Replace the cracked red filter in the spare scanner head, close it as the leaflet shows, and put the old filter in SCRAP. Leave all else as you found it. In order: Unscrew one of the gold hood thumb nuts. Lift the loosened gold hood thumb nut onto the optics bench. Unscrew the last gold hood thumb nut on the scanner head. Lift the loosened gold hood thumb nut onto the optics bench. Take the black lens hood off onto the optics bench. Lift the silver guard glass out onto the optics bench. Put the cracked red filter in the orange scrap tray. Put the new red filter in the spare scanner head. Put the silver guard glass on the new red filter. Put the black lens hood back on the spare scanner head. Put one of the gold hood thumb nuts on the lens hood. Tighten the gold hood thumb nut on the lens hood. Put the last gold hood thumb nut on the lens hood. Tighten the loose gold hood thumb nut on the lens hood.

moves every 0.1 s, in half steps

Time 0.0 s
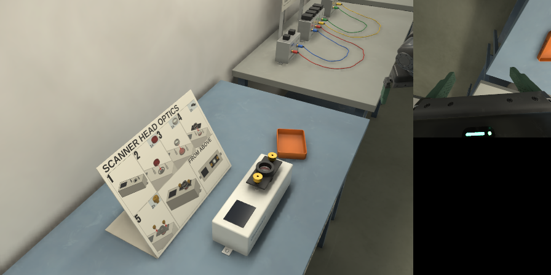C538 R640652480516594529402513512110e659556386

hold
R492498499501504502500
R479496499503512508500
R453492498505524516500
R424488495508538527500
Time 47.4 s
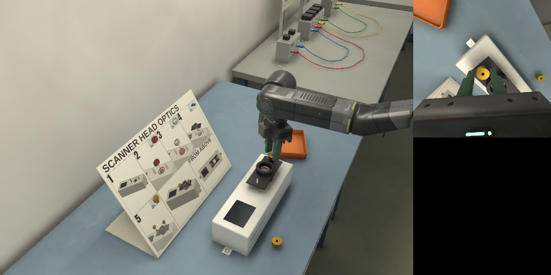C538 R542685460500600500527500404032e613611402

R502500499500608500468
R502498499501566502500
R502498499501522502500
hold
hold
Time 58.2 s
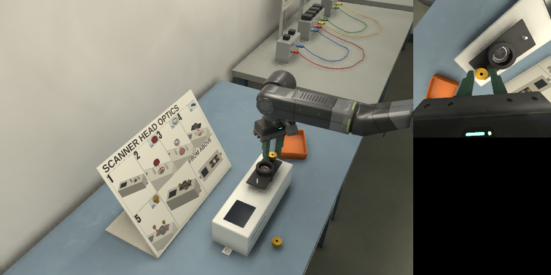C538 R542685460500600500405500469032e613611402

R504498499500616500500
R502498499500614500500
R502498499500614500500
R502500499500616500500
R502498499501616502500
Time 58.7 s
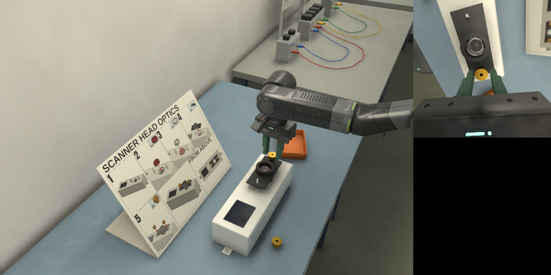C538 R542685460500600500430500571032e613611402

R502498499501614502500
R502498499498614501500
R502500499498616501500
R503500500500616500500
R502498499500614500500
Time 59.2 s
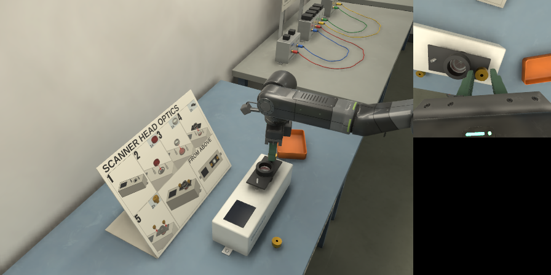C538 R542685460500600501532500595032e613611402

R502498499500614500500
R502498499498614501500
R502498499498616501500
R503498500500616500500
R502500499500614500500
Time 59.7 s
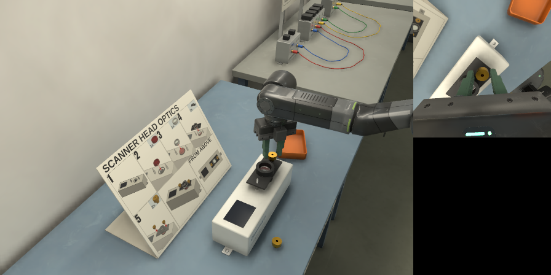C538 R542685460500600500599500514032e613611402

R502500499500614500500
R502498499500616500500
R502498499500616500500
R502498499501614502500
R502498499501614502500
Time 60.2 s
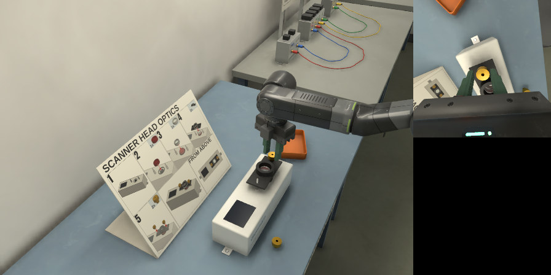C538 R542685460500600501557500418032e613611402

R502498499500616500500
R501500502498616501500
R501500502500606500468
R502498499500566500500
hold
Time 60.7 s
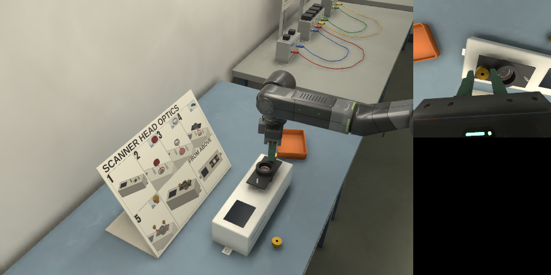C538 R542685460500600500476500403027e613611402

hold
R503498500
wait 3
R503498500500452500500
R503498500501402502500
R503498500501386502500
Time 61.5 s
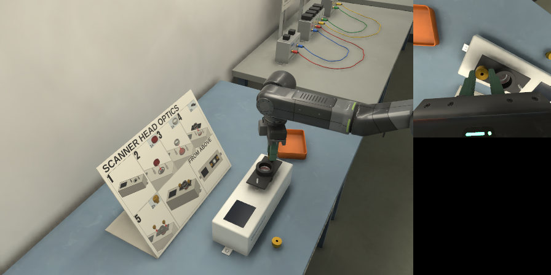C538 R542685460499600500512500401026e613611402

R504498502502384499500
R504498502502384499500
R502498503502384499500
R502498503501384502500
R501498504501382502500
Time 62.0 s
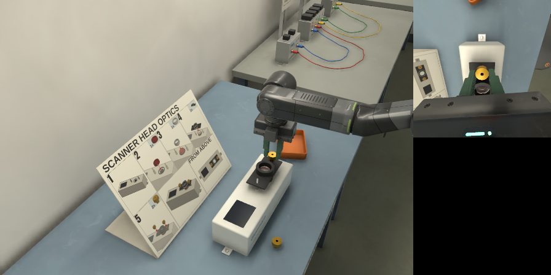C538 R542685459500600500594500466026e613611402

R501498504503382500500
R501498504503384500500
R501498502500384500500
R501498502500384500500
R501498502501384502500
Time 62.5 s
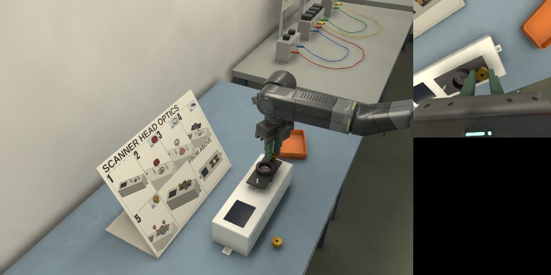C538 R543685460500600500573500569024e613611402

R501498502501384502500
R501498502501384502500
R500498500501384502500
R500498500501384502500
R501498502500382500500
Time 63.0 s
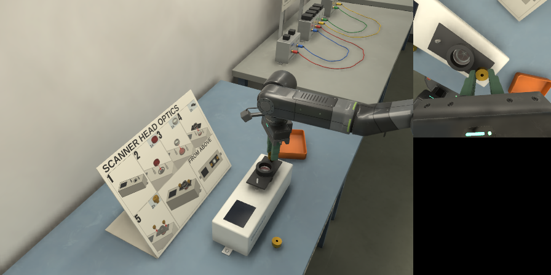C538 R543685460500600500471500596024e613611402

R500498503500382500500
R500498503501384502500
R500498503501384502500
R500498503501384502500
R500498503501384502500
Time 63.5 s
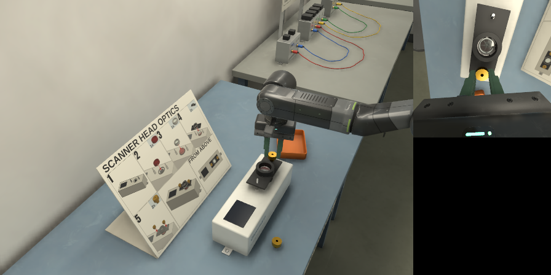C538 R543685460500600500401500517024e613611402

R498498501501384502500
R498498501501384502500
R500498503501392502510
R500498503501432502508
R500498503501476502500
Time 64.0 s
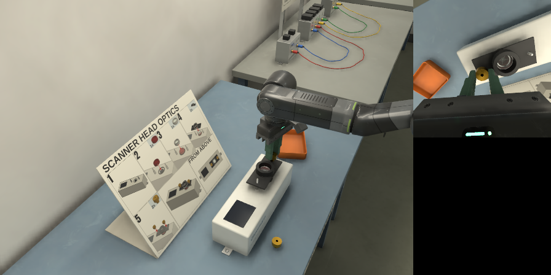C538 R543685460500600500429500430024e613611402

hold
hold
hold
R503498498500508500500
R502498496500548500500
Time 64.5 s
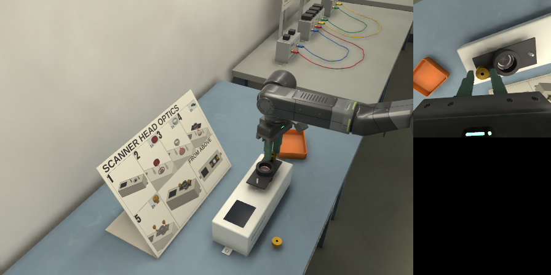C538 R542685460500600500428500431032e613611402

R502498499500592500500
R502498499500610500500
R502500499498614501500
R502500499501614502500
R503498500500614500500
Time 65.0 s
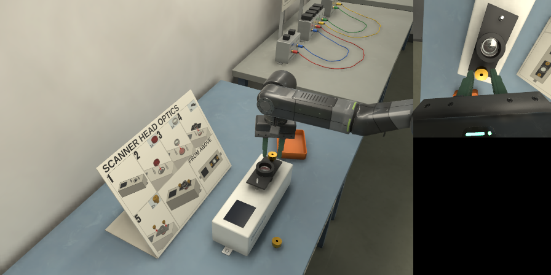C538 R542685460500600500403500523032e613611402

R502498499500616500500
R502498499500616500500
R502498499500614500500
R502498499500614500500
R502500499500614500500
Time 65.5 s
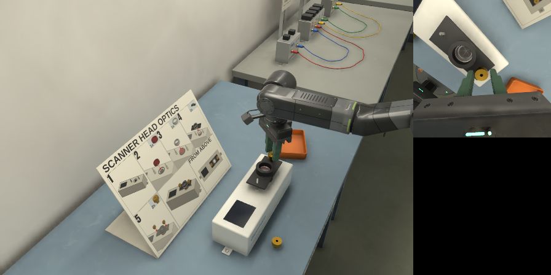C538 R542685460500600500477500597032e613611402

R502500499498614501500
R503498500498614501500
R503498500500614500500
R502498499500614500500
R500500497500614500500
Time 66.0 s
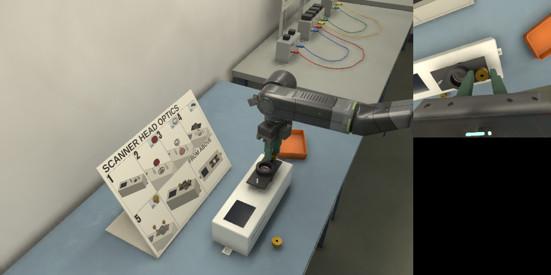C538 R542685460500600500576500565032e613611402

R502498499500616500500
R502498499500616500500
R503498500500614500500
R502500499501614502500
R502500499501614502500
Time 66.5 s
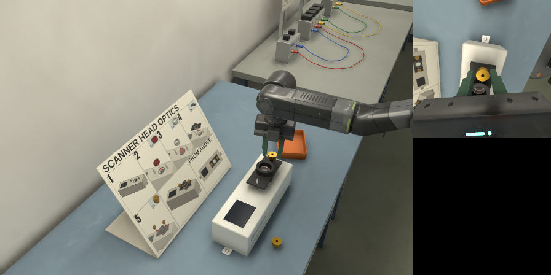C538 R542685460500600500592500462032e613611402

R502498499500614500500
R501498502498614501500
R502498499500614500500
R502498499500614500500
R502498499501606502468
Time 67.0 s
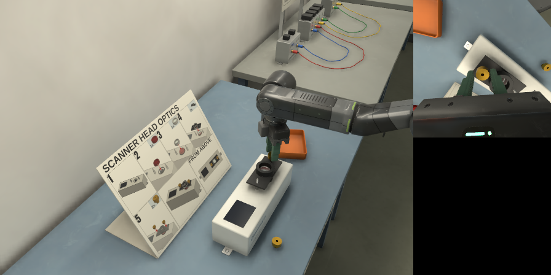C538 R542685460500600500508500400032e613611402

R503498500501566502500
R502498499500522500500
hold
R502500499500500500500
hold
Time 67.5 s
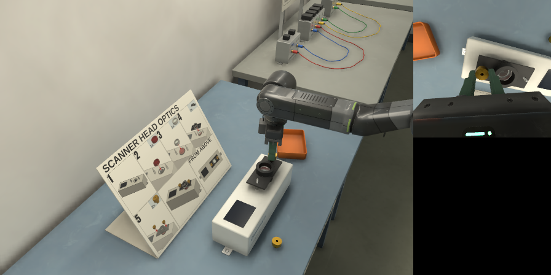C538 R542685460500600500479500402026e613611402

hold
hold
R503500500500452500500
R503500500500402500500
R503500500500386500500
R503500500500384500500
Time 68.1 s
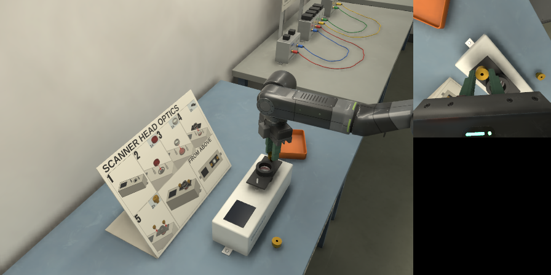C538 R542685460500600500546500411026e613611402

R502500503500384500500
R502500503500384500500
R502500503500384500500
R501500504503384500500
R500500503501384502500
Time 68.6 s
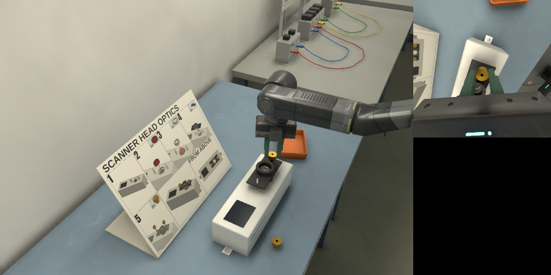C538 R543685460500600500600500500024e613611402

R498500501500384500500
R501500502501384502500
R501500502501384502500
R500500503503384500500
R498500501503384500500
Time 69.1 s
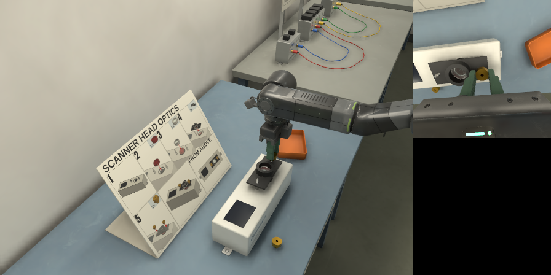C538 R543685460500600500535500594024e613611402

R498500501501384502500
R500500503501384502500
R500500503501384502500
R500498503501384502500
R498498501501384502500
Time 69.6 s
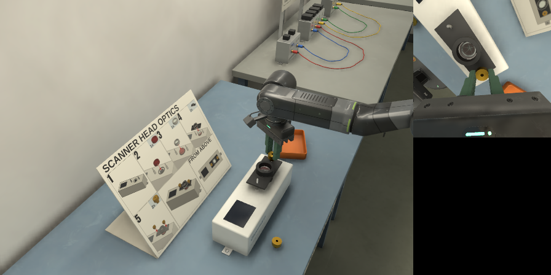C538 R543685460500600500441500581024e613611402

R498498501501384502500
R498498501501384502500
R500496500501384502500
R500494500501384502500
R501494502501384502500
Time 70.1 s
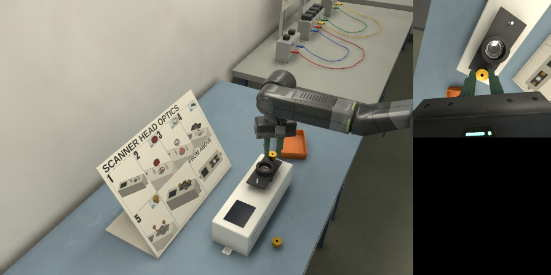C538 R542685460501600500401500484024e613611402

R501494502501384502500
R500492500501392502500
R500484500501432502500
R500476500
R500470500
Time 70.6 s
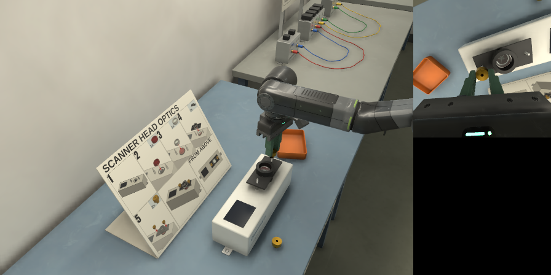C538 R542681460500600500430500429024e614610402

R502470499
R502476499
R502484499
R502492499
hold
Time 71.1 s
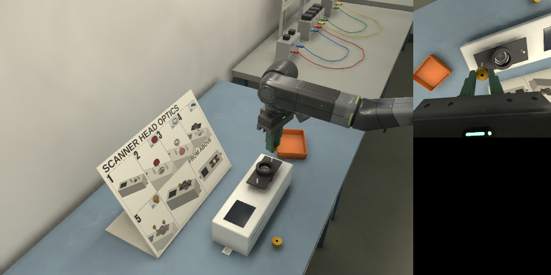C538 R542677460500600500430500429024e614610401

hold
R510498503500510500500
R521498504500526500500
R532498506500546500500
R542498509500562500500
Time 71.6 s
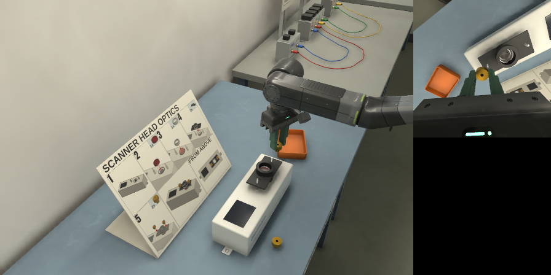C538 R547677461500600500414500450024e617608401

R555498513500580500500
R564498514500594500500
R566496515500600500500
R566498515500600500500
R564500514500600500500
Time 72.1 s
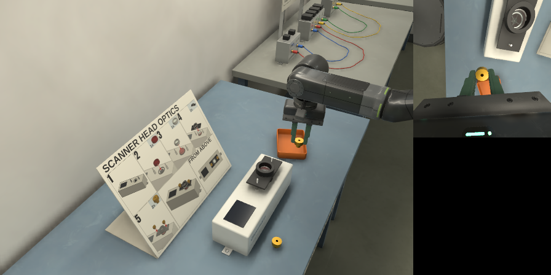C538 R564677466499600500407499538024e627603400

R561504514500600500500
R554510512500600500500
R546520511500596500500
R542544509499582498500
R536568508499566498500
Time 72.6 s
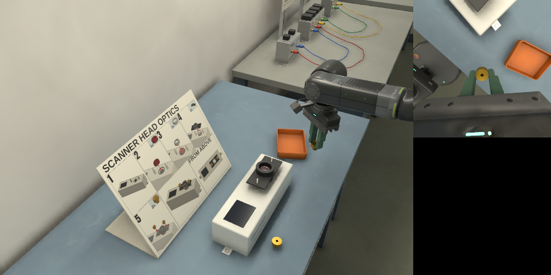C538 R578685469500600500469500595024e634601400

R522586503500552500500
R507594500500542500500
R502590499502532499500
R502578499503522500500
R502554499501512502500
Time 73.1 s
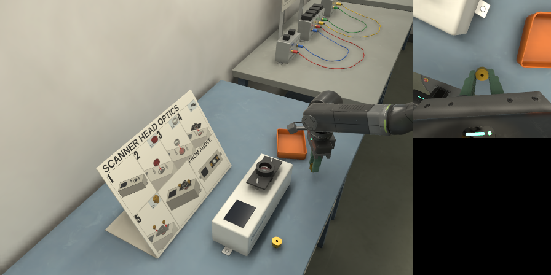C538 R579709470500600500501500600024e629604405

R502534499
R502520499
R502512499
R502506499
R502502499500500500516
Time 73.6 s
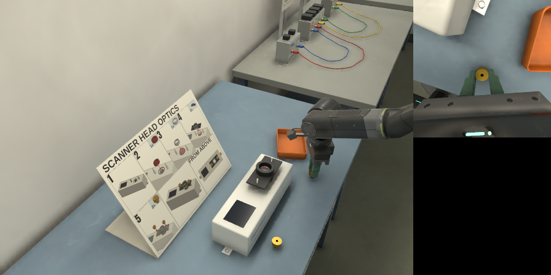C538 R579713470500600500502500600024e627605407

hold
hold
hold
hold
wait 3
R499484498501508504500
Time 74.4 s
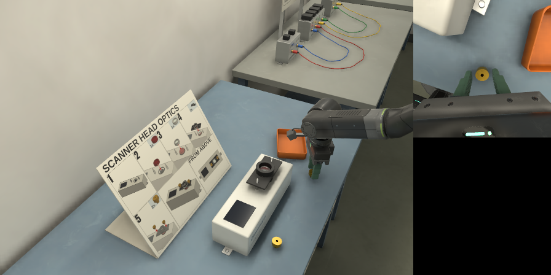C538 R579713470500600500503500600040e627606407

R497466500503520508500
R498442501504534512500
R498422501508546517500
R496412501509552518500
R492412499507554520527
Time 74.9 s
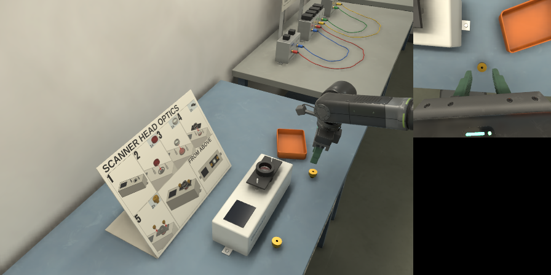C538 R578694470487599509541497591040e636600399

R481422495507554522500
R468434487509546521500
R445450474510518523500
R422464464514492525500
R411480455515482524500
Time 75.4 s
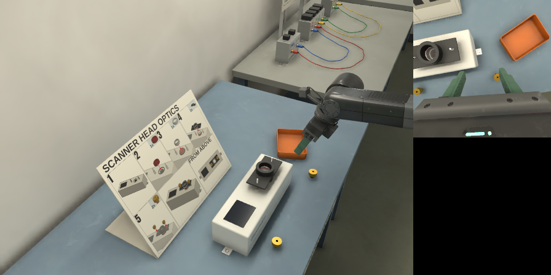C538 R563680464468592522559501581067e643596389

R407492453514480522500
R407496453513480520500
R409498453513480520500
R415506457512482519500
R427516463510484517500
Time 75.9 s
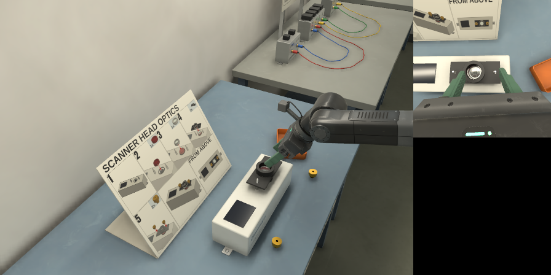C538 R538680451448582525544500590067e638596386

R457528477
R488536491502496503500
R499532498
R502522499
R502512499
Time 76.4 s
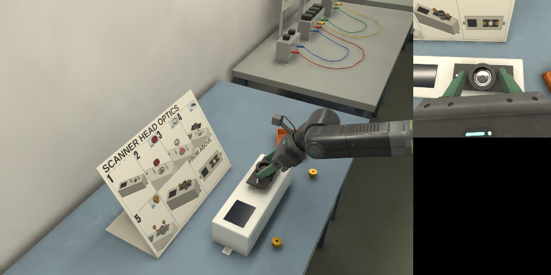C538 R534688449445580525541500591067e634598387

R503504500500500500460
R503500500500500500460
R502498499501500502460
hold
hold
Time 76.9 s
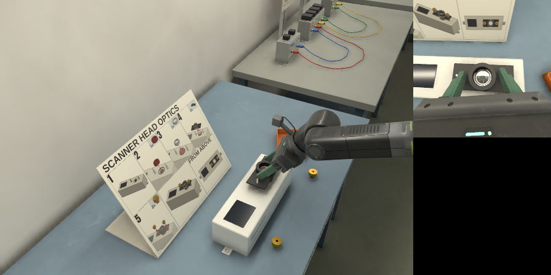C538 R534688449445579525541500591067e634598387

hold
hold
R503500500500500500490
R503500500500500500490
R502500499500500500490
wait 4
R502488499
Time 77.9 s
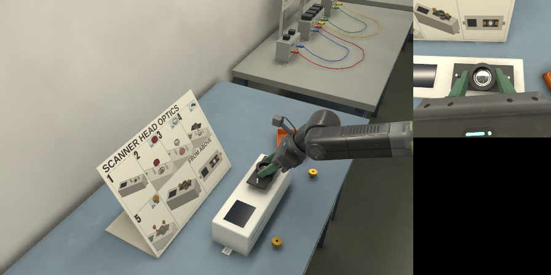C538 R535688449445579525541499591053e634598387

R502474499
R503462500
R509458498
R540468493500502500500
R572480486500504500500
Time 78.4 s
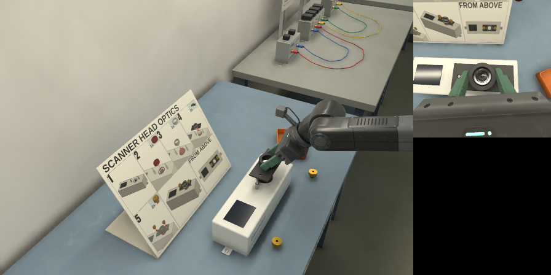C538 R538680449445580525541499591053e640596385

R592492483498506501500
R597508482500506500500
R587536482500506500500
R569562485
R541584491499502498500
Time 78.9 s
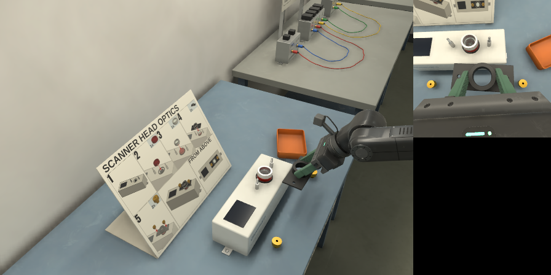C538 R561686444446579528546500589053e655593378

R516596498
R504592499
R502578499
R502554499
R502534499
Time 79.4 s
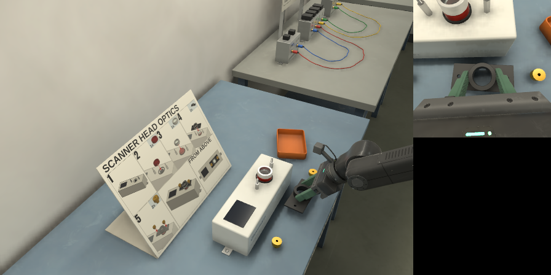C538 R563709444446580528546500589053e643595385

R502520499
R500514500
R500512500
R502510499
R502506499
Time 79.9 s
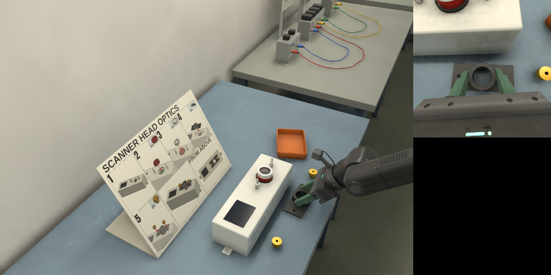C538 R563714444446580528546500589053e639596387

R502502499500500500514
hold
hold
hold
hold
hold
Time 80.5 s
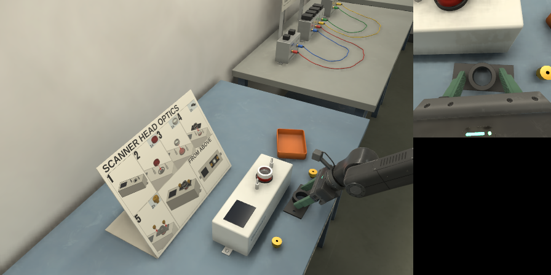C538 R563714444446580528546500589067e639597387

R501482502
R501462502
R502434499
R500414497
R497400500
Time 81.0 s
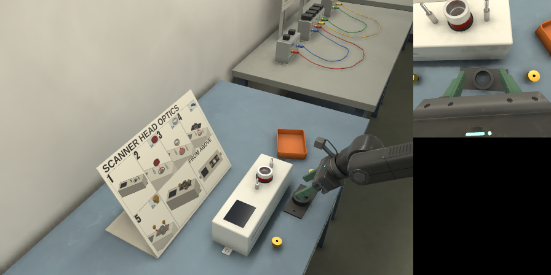C538 R563701444446580528546500589067e648594382

R490398503500500500493
R465408507500498500500
R436426511501496502500
R412458516501496502500
R402486519501494502500
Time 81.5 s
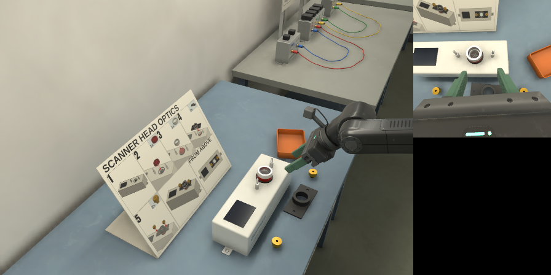C538 R550679446445579527544500590060e650593380

R409514519501494502500
R428532514501496502500
R462540506
R490540503
R503532500
